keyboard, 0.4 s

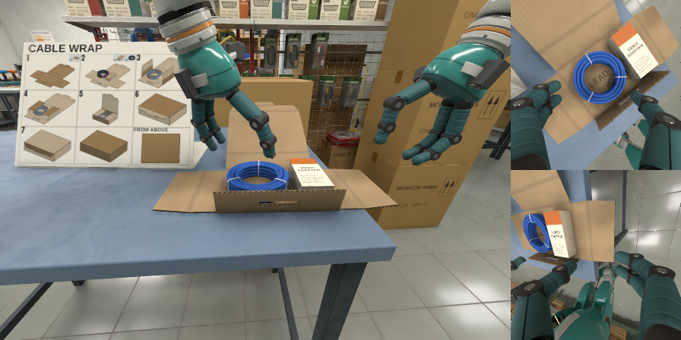R 239 111 308, -44 90 -2, 90 44 2, 55, tips 0 -37 145, 12 36 146, -12 36 146. L -28 111 312, 30 93 24, 78 -9 -62, 102, tips 0 60 146, 12 -58 147, -12 -59 147. Base. Head -25 27. Camera 1067, 0 46 89, 100 0 0

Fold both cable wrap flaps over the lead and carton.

L> a26 r4 s4 k7 q9 l3 x26 thumb 0 -8 0 index 0 15 0 middle 0 15 0
